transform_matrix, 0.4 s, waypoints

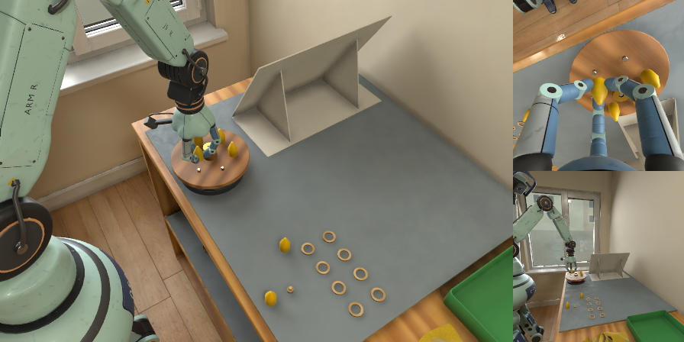R 374 190 120, 0 1 -100, 78 62 1, 17, tips 0 -16 145, 15 9 146, -14 8 146. Base. Camera 144 -459 844, 33 56 -76, 85 -52 -1
matrix: -0.624 0.782 0.002 0.374 0.782 0.623 0.006 0.190 0.003 0.005 -1.000 0.120; gripper: 0.017; thumb: 0.000 -0.016 0.145; index: 0.015 0.009 0.146; middle: -0.014 0.008 0.146
base: 0.000 0.000 0.000

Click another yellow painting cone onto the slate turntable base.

matrix: -0.624 0.782 -0.001 0.368 0.782 0.624 0.001 0.181 0.001 0.000 -1.000 0.101; gripper: 0.002; thumb: 0.000 0.005 0.132; index: -0.014 -0.008 0.125; middle: 0.016 -0.008 0.124
